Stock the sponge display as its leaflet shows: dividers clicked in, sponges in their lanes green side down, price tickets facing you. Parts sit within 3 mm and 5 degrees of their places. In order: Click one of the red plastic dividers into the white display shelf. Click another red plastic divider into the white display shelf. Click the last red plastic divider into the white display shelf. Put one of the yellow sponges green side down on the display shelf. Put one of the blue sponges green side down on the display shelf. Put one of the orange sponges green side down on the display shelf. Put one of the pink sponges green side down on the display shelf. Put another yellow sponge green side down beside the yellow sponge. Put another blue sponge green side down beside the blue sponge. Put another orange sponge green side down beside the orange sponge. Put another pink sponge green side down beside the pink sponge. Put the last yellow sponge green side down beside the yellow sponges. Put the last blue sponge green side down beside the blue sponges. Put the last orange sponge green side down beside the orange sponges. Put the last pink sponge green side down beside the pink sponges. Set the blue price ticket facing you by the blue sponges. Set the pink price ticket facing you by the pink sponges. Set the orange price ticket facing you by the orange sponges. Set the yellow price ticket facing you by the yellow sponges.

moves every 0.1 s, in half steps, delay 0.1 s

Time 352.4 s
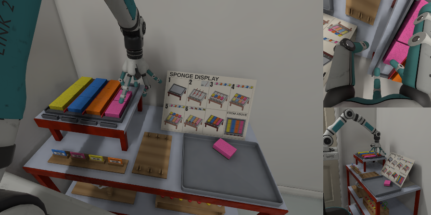C538 R480593395500600501429500571073t500455647i611464631m526536647r474536647l389464631e468475309

R570506460500534500500
R571508462499534498500
R571510462499534498500
R570512465500534500500
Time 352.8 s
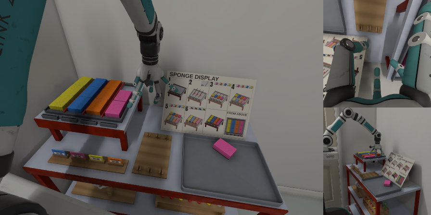C538 R493595388500600501447500585073t500455647i611464631m526536647r474536647l389464631e473474306

R572514468500534500500
R572516471499534498500
R573518472499534498500
R573520472500534500500
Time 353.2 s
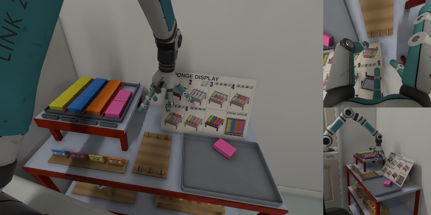C538 R510599381501600500473500596073t500455647i611464631m526536647r474536647l389464631e481475305

R574520474502534499500
R573522475502534499500
R571526476499534498500
R571526476499534498500
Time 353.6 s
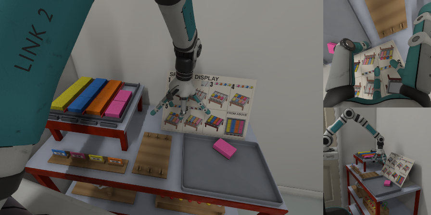C538 R524603376501600500496500600073t500455647i611464631m526536647r474536647l389464631e487477305

R572524478500534500500
R574524477502534499500
R574524477501534497500
R573526475499534498500
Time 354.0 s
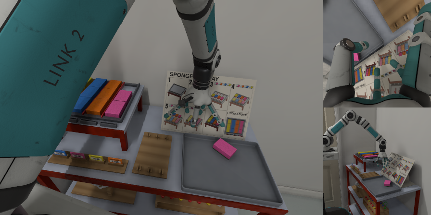C538 R540609372501600500521500598073t500455647i611464631m526536647r474536647l389464631e495482306

R571524476500534500500
R571524476502534499500
R569524477501534497500
R568524479499532498500
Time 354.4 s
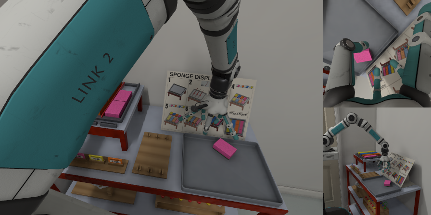C538 R557615366501600499548500588073t500455647i611464631m526536647r474536647l389464631e506490306

R563522479500530500500
R559520480502528499500
R553524481501526497500
R545530484499524498500
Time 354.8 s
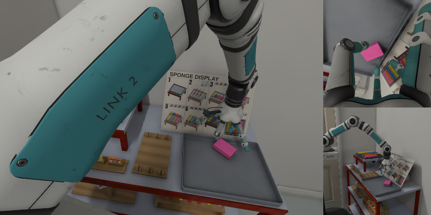C538 R569620363501600499565500576073t500455647i611464631m526536647r474536647l389464631e512495305

R534538489500518500500
R520542494500510500500
R509540496
R503534498
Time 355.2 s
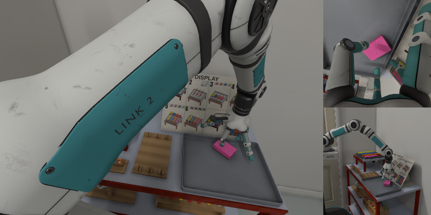C538 R577628361500600498574501567073t500455647i611464631m526536647r474536647l389464631e517504306

R498530497502500499500
R499522498
R498516497
R499508498
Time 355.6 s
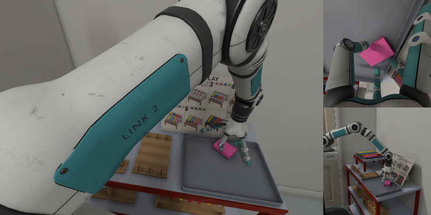C538 R578635360501600499575500566073t500455647i611464631m526536647r474536647l389464631e519508307

R499502498
R499500498
hold
hold
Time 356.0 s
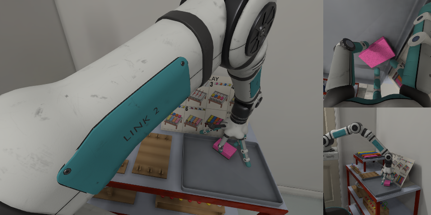C538 R578636360501600499575500566073t500455647i611464631m526536647r474536647l389464631e519509307

hold
hold
hold
R496498501
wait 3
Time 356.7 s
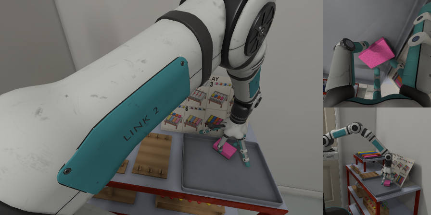C538 R577636361501600499575500567073t500455647i611464631m526536647r474536647l389464631e519509307

hold
R499500498
R496502498
R495504496
R495506496
R495508496
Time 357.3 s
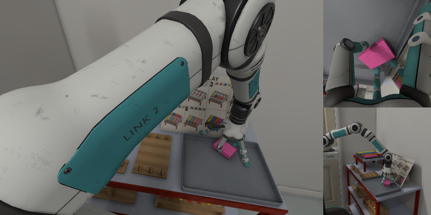C538 R577637360501600499575500567073t500455647i611464631m526536647r474536647l389464631e519509308

R493510497
R493510497
R495508496
R495506496
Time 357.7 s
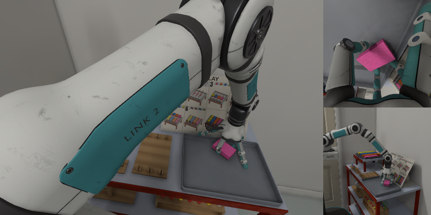C538 R576640360501600499575500567072t500455647i611464631m526536647r474536647l389464631e519510308

Rm501501500
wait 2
Rt500502500m500499500r501498500
R499500498
Rt500504499m499497500r503496499
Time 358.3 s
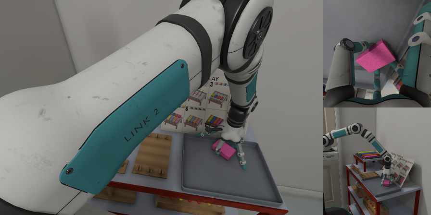C538 R575640360501600499575500566070t500457647i611464631m525534646r474535647l389464631e519510308

Rt500506499m498496500r504495499
Rt500506500m497496500
Rm497496500r503496500
Rt500501500m499499500r500499500
Rt500504498i500500499m498497499r502497499l501500500
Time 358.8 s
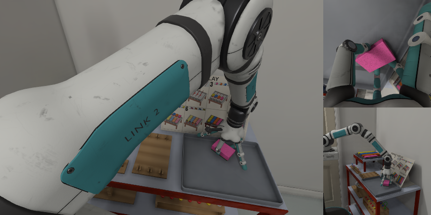C538 R575641360501600499575500567062t500461647i611464631m523531647r477532647l389464631e519510308

Rt500507497i496501503m497496498r503495498l504501503
Ri493502506l507502506
Rt500507498i494502505m496495498r504494498l506502505
Ri496502503m497495499l504501503
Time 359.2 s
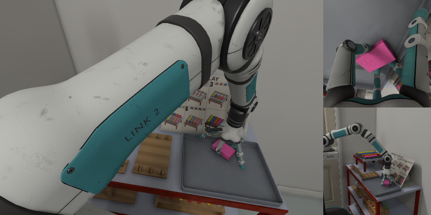C538 R575641360501600499575500567059t500463646i604466637m522530646r477531646l396466637e519510308

Ri497501502l503501502
hold
Rr503496499l502501501
Ri502499499l503501502
Rm497496499r503496499l504501503
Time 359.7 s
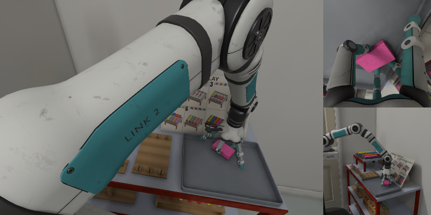C538 R575641360501600499575500566056t500464646i597468642m521529646r479529646l400467640e519510308

Rt500505499l505502503
Ri501500499l502501501
Rt500505499l499500499
Ri499501501m497496499r503496499l501500500
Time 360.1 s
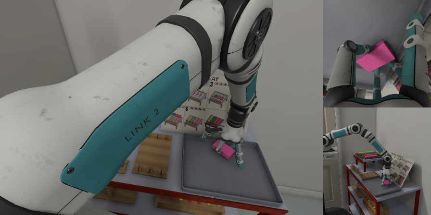C538 R575641360501600499575500566053t500465646i599468640m520528646r479529646l405469643e519510308

Rt500505499i497501502l503501501
R499496498
R499494498t500505498i499500500r503496499l504501502
R499490498t500506498i500500499m497496498l504501502
R499484498i499500500
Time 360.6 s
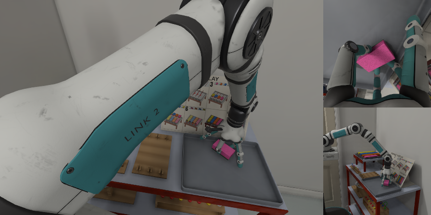C538 R575640360501600499575500566051t500466646i596469642m520527646r480528646l408470644e519510308

R497476499i496501502r503496499
R497468499i494502503
R499460498
R497454499500498500500
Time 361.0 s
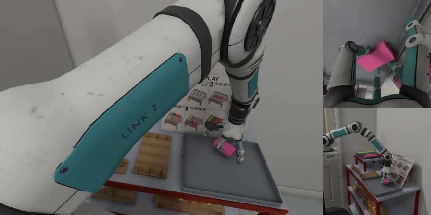C538 R575636360501600499575500567049t500467646i594469643m519527645r481527646l410471645e518507307

R492446503500494500500i497501501m499496500
R481446508500488500500
R469452511500478500500
R458460514500472500500t500505499m500496499r500496499
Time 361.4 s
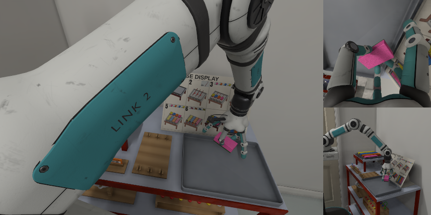C538 R573624361501600499570500571047t500468645i589471645m518526646r482526646l410471645e514498305

R453466517500468500500
R452470518499466503500
R451472516499466503500t500504499i503499499r499497499l498500499
R451472516500466500500t500502499i505498498m501498500r499498500l496499498
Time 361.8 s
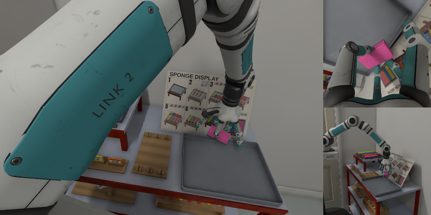C538 R563617365501600499551500586046t500468646i589471645m518525646r482526646l410471645e508491306

R451470516500466500500i508497496m502499500r498499500l493498496
R451470516501468502500t500501500i509497495r498500501l491497495
R452472515501468502500t500501500i510497494m502500500l490497494
R453472517501466502500i509498494l491497494
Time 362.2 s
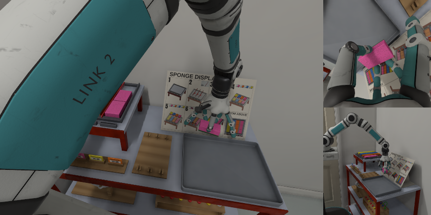C538 R553612369501600500528500596048t500467646i597468641m519525646r481526646l403469641e501486305

R453470517499466503500i507498495l493498495
R453470517498466501500t500501500i505498496l494498496
R452472518500466500500t499500500i504498497l495498497
R451472516501468502500i504499497r501500500l497499497
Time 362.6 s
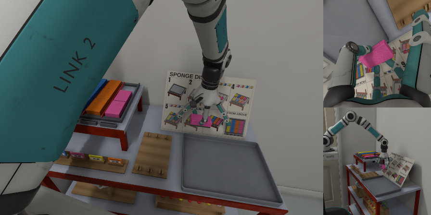C538 R543606373500600500502500600049t500467646i605466635m520526646r480526647l393466635e495482305

R452470518501468502500m500500501l497499497
R452472518499466503500m499500500
R452474518498466501500i502499499
R450474519500466500500m499500500
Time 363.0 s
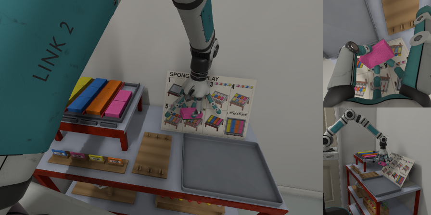C538 R533601376499600500481500598049t500467646i608465633m520526647r481526647l394465635e491479305

R449474520501466502500
R447476521501468502500i501500499l496498496
R446478524500468500500
R445478525500466500500
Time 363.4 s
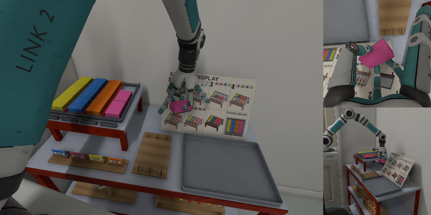C538 R521595382499600500454500589049t500467646i609465633m519526647r481526647l393465634e484476305

R444478528499466503500
R441480530499466503500l496499496
R439482531500466500500
R436484534500466500500
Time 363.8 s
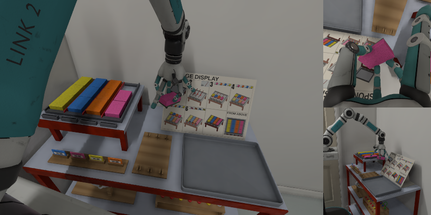C538 R508591389499600499433500574049t500467646i609465633m519526647r481527647l393465634e478476307

R433486536501468502500
R434490538499470503500
R435492539500470500500
R433494540500470500500
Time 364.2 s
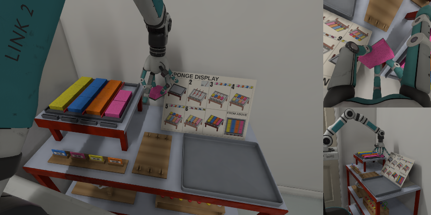C538 R494588397499600498417500556049t500467646i609465633m519526647r481527647l393465634e472478311

R433494540501472502500
R436496541501472502500
R436498538500474500500
R441496537500476500500
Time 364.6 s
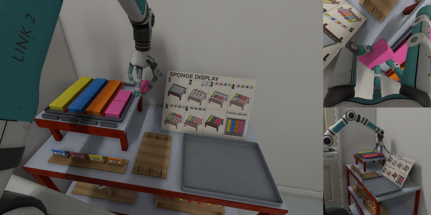C538 R481588405499600498408500540049t500467646i609465633m519526647r481527647l393465634e468481315

R446496534501478502500
R452498530501480502500
R458500524500482500500
R465504519500484500500
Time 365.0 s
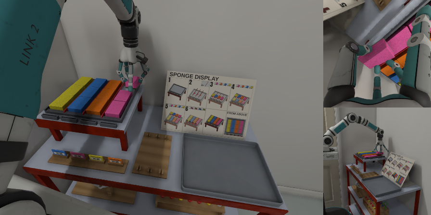C538 R467588414500600497402500522049t500467646i609465633m519526647r481527647l393465634e462487321

R472508516501486502500
R482512512501492502500
R492516506
R499516498
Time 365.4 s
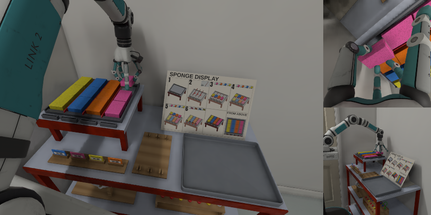C538 R462590417500600497401500514049t500467646i609465633m519526647r481527647l393465634e461490323

R502510496500500500500
R502504496
R501502497
hold
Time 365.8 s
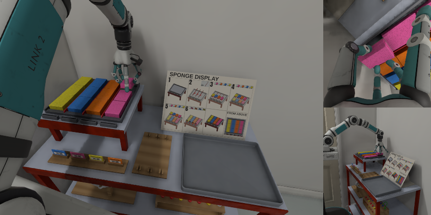C538 R462593417500600497401500514049t500467646i609465633m519526647r481527647l393465634e460492324

hold
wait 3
R505498497
Rr500499500
hold
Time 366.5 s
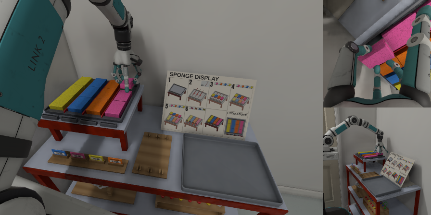C538 R462593417500600497401500514049t500467646i609465633m519526647r481527647l393465634e460492324

hold
R499496498503500501500
R499496498506500501500
R500498500508502502500
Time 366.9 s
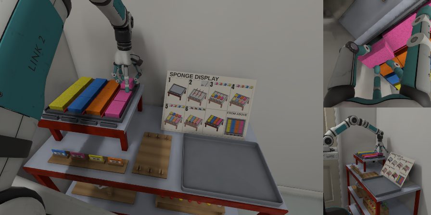C538 R462593418500600498401500514049t500467646i609465633m519526647r481527647l393465634e460491324

R502498499509504503500
R501502497507502503500
R502502496506500501500
R501506497
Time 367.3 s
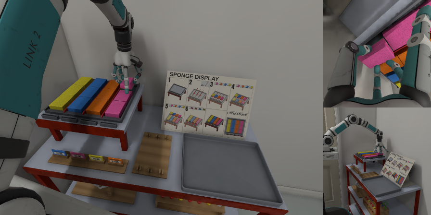C538 R462593418498600504401497515049t500467646i609465633m519526647r481527647l393465634e461489322

R501506497
R502508496
R501506494
R501506494
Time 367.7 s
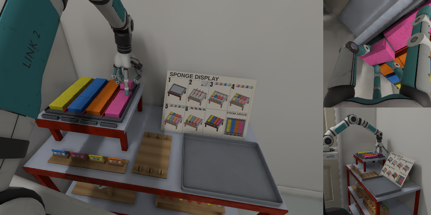C538 R462595418498600505401497515049t500467646i609465633m519527647r481526647l393465634e461489322

R501504494
R501508494
R501510497
R502512496
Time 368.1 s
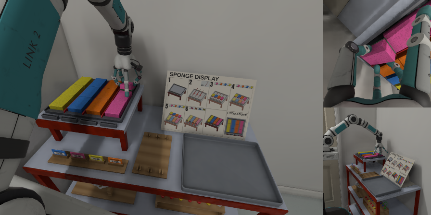C538 R462596418498600505401497515050t500466647i609465633m519527647r481526647l393465634e461489322

R502512496
R502512496
hold
R501508497
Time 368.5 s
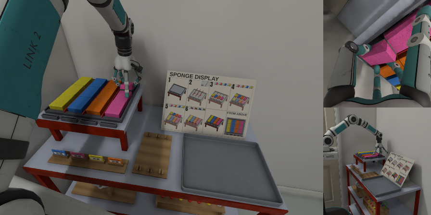C538 R462598418498600505401497515051t500465647i609465633m519527647r480527647l393465634e461489323

Rt500503499m500498499
Ri502499498
Rt500504499m500497499l496499497
Rt500506499i501500499m499495499r502497499l497499498
R501500497t500508498i498501502m498494499r503495499l500501500
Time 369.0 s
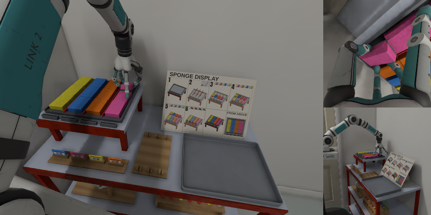C538 R462598418498600505401497515051t500465647i609465633m519527646r481527647l392465634e461490323

R501498497i496501503l504502503
R500496500500502500500t500506498i496501503m498496499r501496499l504502504
R501494502t500505499m499497499r500497499l501500501
R502496503500502500500t500503499m499498499r500498499l498499498
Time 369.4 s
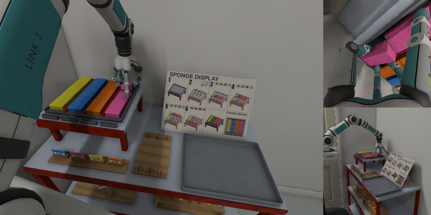C538 R462597418498600505401497516049t500466647i604466637m518526647r481526647l397467638e461490323

R502496503500502500500l497499497
R501498502500504500500t500502499i501500499m500499500l497499497
R501498502r500499499l495498495
Ri503499498r500499500l493498494
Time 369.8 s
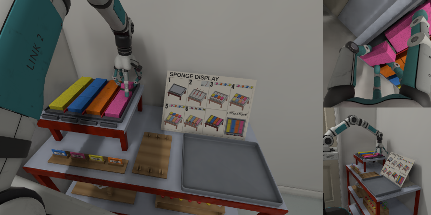C538 R462597419498600505402497518049t500466647i604466637m518526646r481526646l398467638e461491324

Ri503499497
Ri503499497m500499500l493498494
Rt500501500i503499497
hold
